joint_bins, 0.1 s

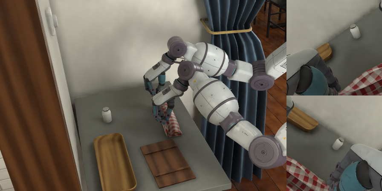R joints 47 20 -7 92 29 -82 -7, 805 -280 939, 1 0 -100, 96 27 1, 0, tips 21 54 152, 32 64 155, 6 55 151. L joints 58 4 -47 90 1 -98 59, 758 -85 934, 1 0 -100, -96 -27 -1, 0, tips 16 -50 153, 30 -61 154, 5 -64 155. Torso joints 526. Base. Camera 653 1312 1912, 11 -85 -52, -99 -8 -9

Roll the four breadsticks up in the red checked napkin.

124 130 130 135 129 125 129 0 128 128 128 128 128 128 128 128 128 126 128 127 132 127 125 129 0 128 128 128 128 128 128 128 128 128 128 128 128 128
